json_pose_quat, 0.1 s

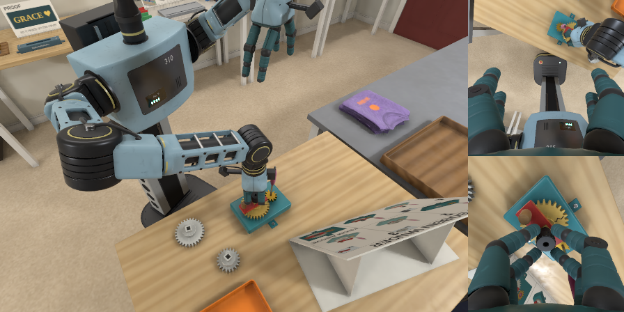R 494 -65 920, 3 7 -100, -48 87 5, 12, tips 19 -14 131, 19 14 131, -19 14 131, -19 -14 131. L 440 57 1262, 0 0 -100, 0 -100 0, 112, tips 19 66 131, 19 -66 131, -19 -66 131, -19 66 131. Base. Camera 677 -405 1531, -39 53 -75, 82 57 -3
{"right": {"position": [0.494, -0.065, 0.920], "rotation": [0.025, -0.249, 0.968, 0.030], "gripper": 0.012, "thumb": [0.019, -0.014, 0.131], "index": [0.019, 0.014, 0.131], "middle": [-0.019, 0.014, 0.131], "ring": [-0.019, -0.014, 0.131]}, "left": {"position": [0.440, 0.057, 1.262], "rotation": [0.001, -1.000, 0.000, 0.001], "gripper": 0.112, "thumb": [0.019, 0.066, 0.131], "index": [0.019, -0.066, 0.131], "middle": [-0.019, -0.066, 0.131], "ring": [-0.019, 0.066, 0.131]}, "base": [0.000, 0.000, 0.000]}

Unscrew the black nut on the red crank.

{"right": {"position": [0.494, -0.065, 0.918], "rotation": [0.011, 0.062, 0.997, 0.033], "thumb": [0.019, -0.015, 0.131], "ring": [-0.019, -0.015, 0.131]}}
